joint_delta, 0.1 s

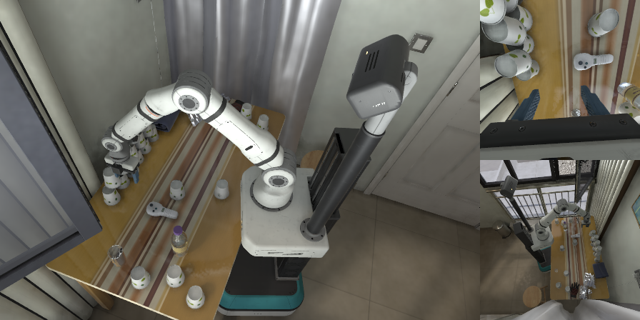R joints 8 41 98 1 41 -80, 620 -73 234, 1 1 -100, -95 31 0, 71. Torso joints 614. Base. Camera 281 649 1297, -8 -61 -79, -100 1 9

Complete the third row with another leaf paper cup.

R450493547504461546500 B500500500
